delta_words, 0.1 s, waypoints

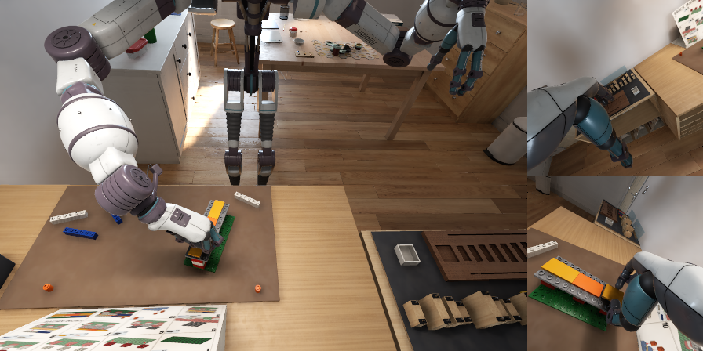R -135 651 321, 5 100 -2, 97 -5 -25, 13, tips 24 34 134, 26 80 136, 9 54 86. L 552 335 721, 0 100 0, -6 0 100, 119, tips 21 13 152, 30 -130 154, 6 -130 154. Base. Camera 748, 4 74 67, 100 -6 0

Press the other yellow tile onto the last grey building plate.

R down 4 cw 1 close 2t501501499i501498499m500500500 L left 1 tipaway 0 B500499500
